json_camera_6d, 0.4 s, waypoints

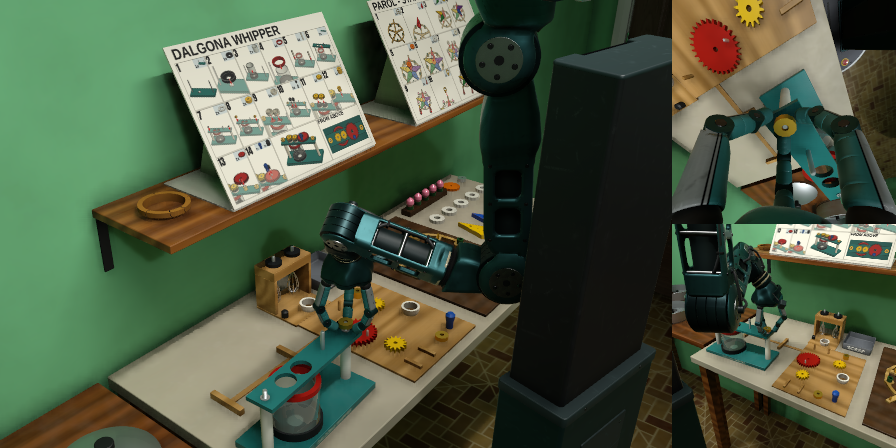R 19 178 1312, -1 89 46, -12 45 -88, 31, tips 0 -24 152, 21 12 152, -21 12 152. Base. Camera 1698, 0 -89 -45
{"arm": {"position": [0.019, 0.178, 1.312], "rotation": [0.992, 0.068, -0.103, -0.122, 0.452, -0.884], "gripper": 0.031, "thumb": [0.000, -0.024, 0.152], "index": [0.021, 0.012, 0.152], "middle": [-0.021, 0.012, 0.152]}, "base": [0.000, 0.000, 0.000]}

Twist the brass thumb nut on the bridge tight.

{"arm": {"position": [0.019, 0.178, 1.313], "rotation": [0.950, -0.134, 0.282, 0.312, 0.432, -0.846], "gripper": 0.031, "thumb": [0.000, -0.024, 0.152], "index": [0.020, 0.011, 0.152], "middle": [-0.020, 0.012, 0.152]}, "base": [0.000, 0.000, 0.000]}
